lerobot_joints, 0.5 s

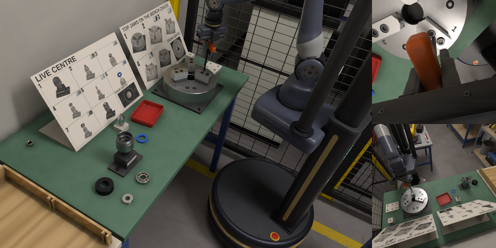R joints -28 25 92 0 64 48, 422 197 227, 0 0 -100, -34 -94 0, 20. Torso joints 529. Base. Camera -291 1123 863, 47 -57 -67, -70 -71 11
{"j1.pos": -28.3, "j2.pos": 24.6, "j3.pos": 91.8, "j4.pos": 0.4, "j5.pos": 63.6, "j6.pos": 47.7, "grip.pos": 18, "t1.pos": 528.6, "forward.pos": 0.0, "left.pos": 0.0, "turn_left.pos": 0.0}

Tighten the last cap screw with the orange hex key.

{"j1.pos": -28.5, "j2.pos": 23.4, "j3.pos": 93.6, "j4.pos": 0.1, "j5.pos": 63.4, "j6.pos": -18.6, "grip.pos": 0, "t1.pos": 528.6, "forward.pos": 0.1, "left.pos": -0.2, "turn_left.pos": 0.0}
